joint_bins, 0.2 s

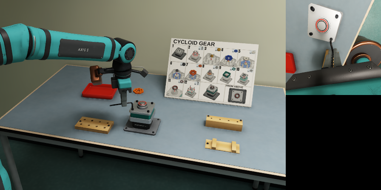R joints 36 -4 112 0 71 -148, 500 -322 135, 0 0 -100, -93 -37 0, 4. Camera -499 -557 749, 86 14 -49, 15 -99 -1

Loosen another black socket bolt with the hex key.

129 128 128 130 129 125 0
